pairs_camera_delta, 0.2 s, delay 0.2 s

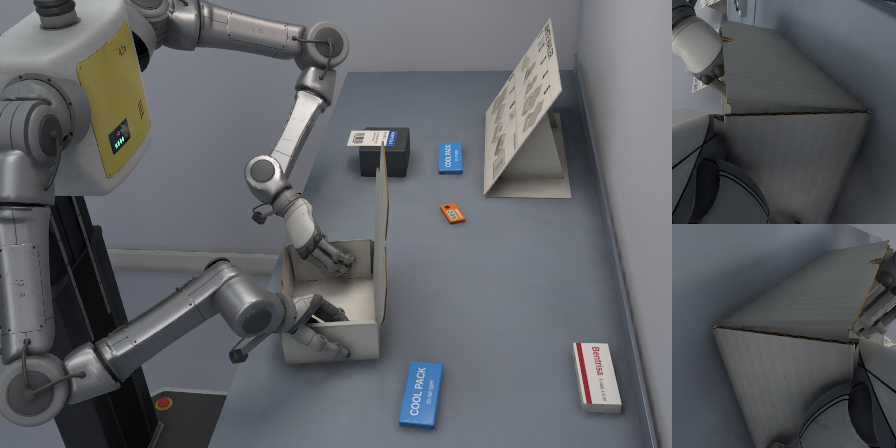R 13 216 1396, 79 57 23, 3 -40 92, 6, tips 17 39 133, 24 62 134, 6 60 134, -11 60 130. L 12 77 1586, 80 50 34, -2 -55 84, 12, tips 17 -38 132, 25 -67 134, 7 -65 134, -12 -65 132. Base. Camera 988, -8 -83 -56

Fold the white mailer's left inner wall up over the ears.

R: position x=+3 y=+8 z=+5 rotation rx=+0.2 ry=+0.7 rz=-2.5 grip=-5 thumb thumb_x=+1 thumb_y=+12 thumb_z=-4 index index_x=-1 index_y=-3 index_z=-2 middle middle_x=+0 middle_y=-1 middle_z=+0 ring ring_x=+0 ring_y=+1 ring_z=+0 | L: position x=+5 y=+12 z=+11 rotation rx=+3.9 ry=+2.0 rz=-0.8 grip=-12 thumb thumb_x=+1 thumb_y=-15 thumb_z=-5 index index_x=-1 index_y=+5 index_z=-2 middle middle_x=-1 middle_y=+5 middle_z=-2 ring ring_x=+0 ring_y=+0 ring_z=+0 | base forward=+0 left=+0 turn_left=+0.0
